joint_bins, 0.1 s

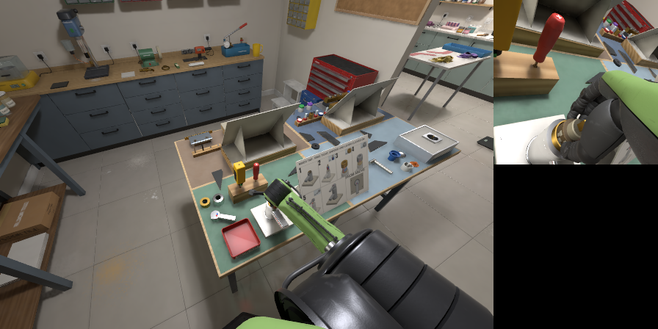R joints -7 32 112 -84 60, 423 -380 139, 0 0 -100, 63 -77 0, 28, tips 15 23 124, 24 66 125, 6 66 126, -10 41 65. Torso joints 887. Base. Head -33 46. Camera 118 -45 804, 58 -38 -72, -55 -84 0

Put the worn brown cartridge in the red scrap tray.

128 128 128 128 128 32 128 128 128 128 128 128 128 128 128 128 128 127 128 128 128 128 128 128
